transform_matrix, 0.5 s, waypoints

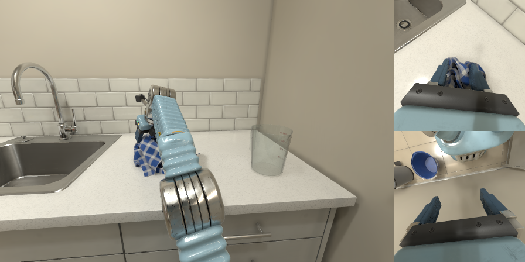R 313 -138 941, 0 0 -100, 0 100 0, 94. L -165 743 989, -38 58 -72, 83 56 1, 50. Camera -21 94 1204, 9 95 -29, 100 -9 0
right matrix: -1.000 0.000 -0.002 0.313 0.000 1.000 -0.002 -0.138 0.002 -0.002 -1.000 0.941; gripper: 0.094
left matrix: -0.415 0.825 -0.384 -0.165 0.590 0.565 0.577 0.743 0.693 0.013 -0.721 0.989; gripper: 0.050

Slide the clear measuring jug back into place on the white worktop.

right matrix: -1.000 0.000 -0.001 0.313 0.000 1.000 0.000 -0.138 0.001 0.000 -1.000 0.941
left matrix: -0.432 0.870 -0.238 -0.112 0.610 0.477 0.633 0.681 0.664 0.129 -0.736 1.055; gripper: 0.040
